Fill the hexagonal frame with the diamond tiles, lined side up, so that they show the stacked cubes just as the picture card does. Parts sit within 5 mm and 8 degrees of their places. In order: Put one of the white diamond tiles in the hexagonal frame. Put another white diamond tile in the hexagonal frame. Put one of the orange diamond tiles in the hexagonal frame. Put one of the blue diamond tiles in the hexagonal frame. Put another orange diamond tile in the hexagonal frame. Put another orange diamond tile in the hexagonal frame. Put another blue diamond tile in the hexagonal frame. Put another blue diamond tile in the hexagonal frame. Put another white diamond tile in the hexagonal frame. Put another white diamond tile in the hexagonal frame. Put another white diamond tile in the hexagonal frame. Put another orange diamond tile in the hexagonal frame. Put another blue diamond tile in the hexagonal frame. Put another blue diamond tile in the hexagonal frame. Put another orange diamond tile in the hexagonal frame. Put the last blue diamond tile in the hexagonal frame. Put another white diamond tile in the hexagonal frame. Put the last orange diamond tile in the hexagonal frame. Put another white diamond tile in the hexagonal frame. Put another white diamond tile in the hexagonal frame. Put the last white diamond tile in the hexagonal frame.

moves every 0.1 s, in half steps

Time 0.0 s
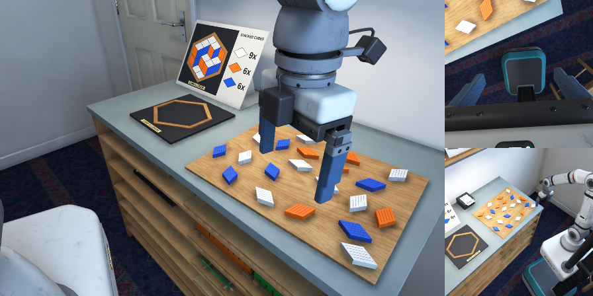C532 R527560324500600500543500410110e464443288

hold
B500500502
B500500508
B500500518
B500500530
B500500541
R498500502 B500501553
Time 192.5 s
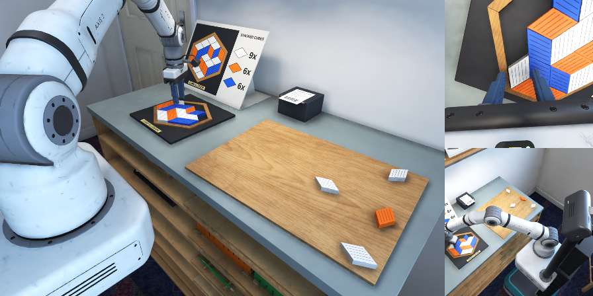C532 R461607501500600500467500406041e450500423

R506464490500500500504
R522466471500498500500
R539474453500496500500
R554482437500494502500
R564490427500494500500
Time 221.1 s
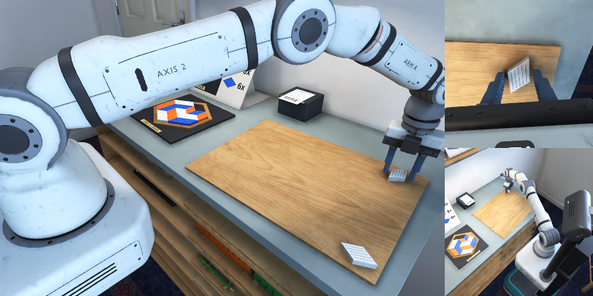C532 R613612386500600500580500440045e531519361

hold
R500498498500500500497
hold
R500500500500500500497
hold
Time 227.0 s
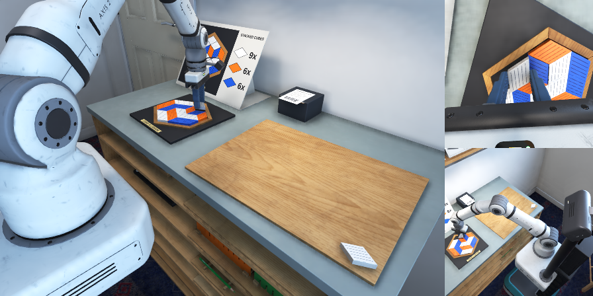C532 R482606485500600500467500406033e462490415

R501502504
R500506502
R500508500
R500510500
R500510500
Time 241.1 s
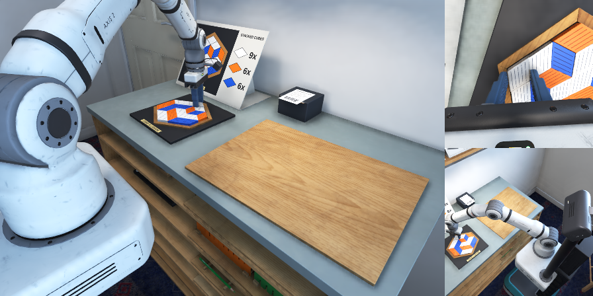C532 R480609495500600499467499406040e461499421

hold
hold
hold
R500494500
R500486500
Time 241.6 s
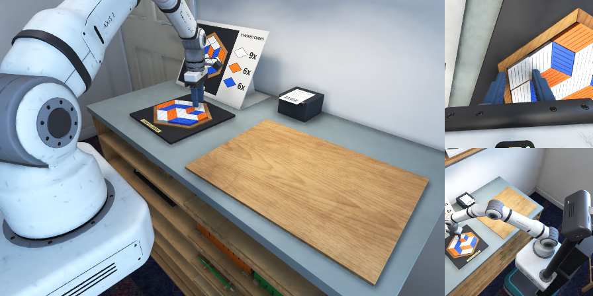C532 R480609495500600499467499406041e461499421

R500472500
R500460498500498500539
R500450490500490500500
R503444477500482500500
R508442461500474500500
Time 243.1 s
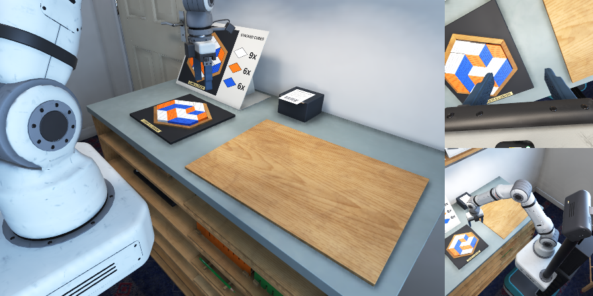C532 R489575453500600500540500409080e460460387

R514476433498472500500
R514480440498474500500
R513484446500476500500
R511486455500480500500
R508486463500484498500
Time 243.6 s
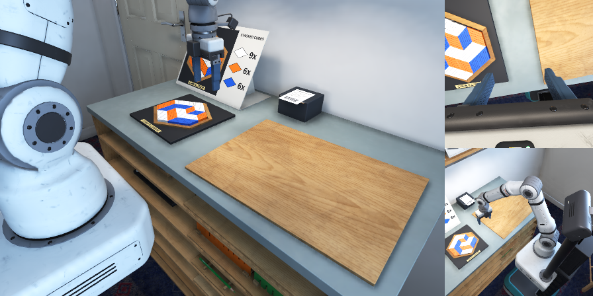C532 R493570438500600500560500420080e459453375

R508490470498488498500
R507494476498490500500
R505496485500492500500
R502496491500496500500
hold
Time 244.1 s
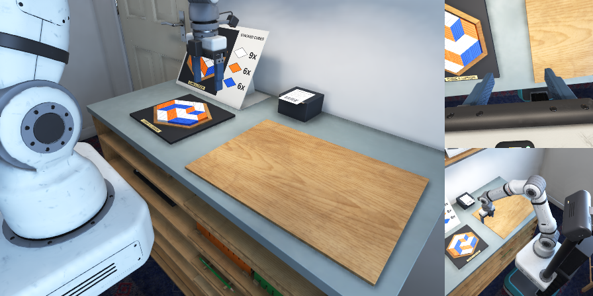C532 R494568434500600500565500424080e459451371

hold
hold
hold
hold
hold
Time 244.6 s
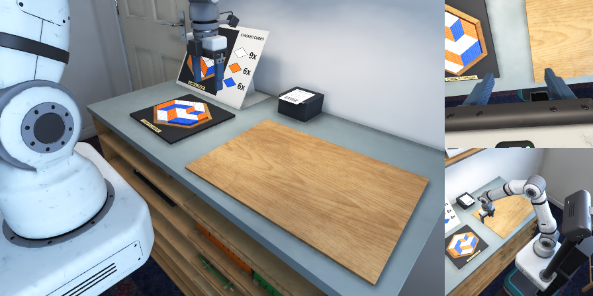C532 R494568434500600500565500424080e459451371

hold
hold
hold
hold
hold
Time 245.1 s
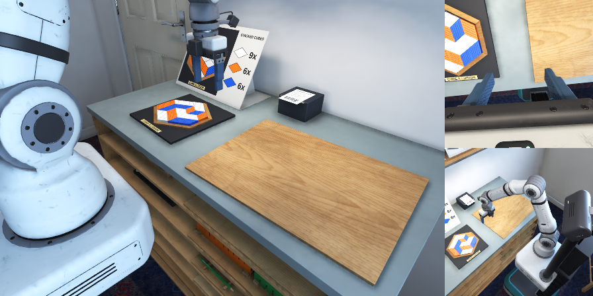C532 R494568434500600500565500424080e459451371

done
